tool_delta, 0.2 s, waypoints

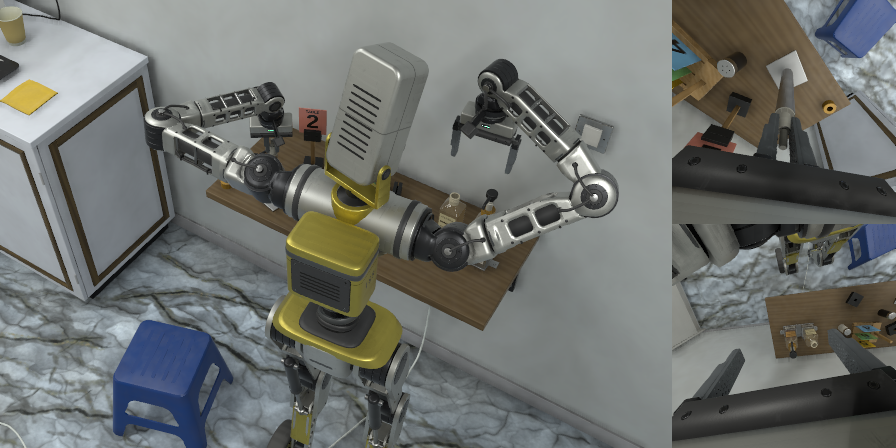R 331 1145 1266, 0 100 0, -90 0 44, 110. L -148 1460 1649, -2 98 20, -100 0 -7, 14. Base. Camera 1660, 1 73 68, 100 -2 0

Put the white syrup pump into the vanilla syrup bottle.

R500500500 L498500490500500500487 B500500500
